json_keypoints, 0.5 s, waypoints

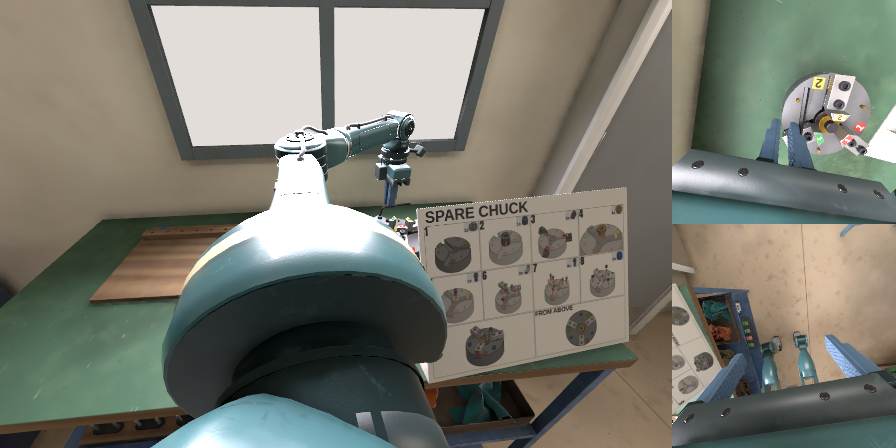R 475 -74 332, 0 0 -100, 0 -100 0, 110. L 314 716 118, 1 0 -100, 8 -100 0, 12. Base. Head 80 34. Camera 46 87 488, 15 82 -56, 98 -18 0
{"right": {"points": [475.0, -73.7, 452.4, 475.1, -8.7, 332.4, 475.1, -138.7, 332.3]}, "left": {"points": [312.4, 715.8, 237.8, 314.7, 700.1, 117.7, 312.3, 732.2, 117.8]}, "base": [0.0, 0.0, 0.000], "head": [1.390, 0.590]}

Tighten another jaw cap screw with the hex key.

{"right": {"points": [474.7, -73.8, 452.5, 474.8, -8.7, 332.5, 474.8, -138.7, 332.4]}, "left": {"points": [313.6, 713.4, 240.7, 316.0, 698.0, 120.6, 313.6, 730.2, 120.8]}, "head": [1.389, 0.590]}
